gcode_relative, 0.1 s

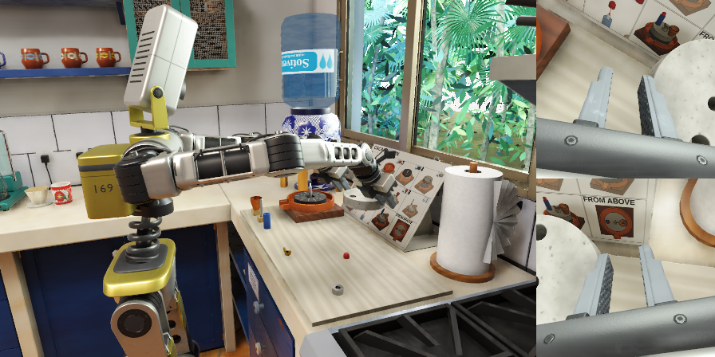R 701 -39 170, 58 27 -77, 44 -90 2, 27. L 625 118 175, 59 28 -76, 44 -90 1, 26. Base. Camera 206 -973 531, 14 95 -27, 99 -16 -4

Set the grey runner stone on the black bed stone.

T1 G91 G1 X0.0 Y0.0 Z0.0 A0.0 B0.0 C0.0 S30.5
T2 G91 G1 X0.0 Y0.0 Z0.0 A0.0 B0.0 C0.0 S29.9
M100 (base) 0.0 0.0 0.1
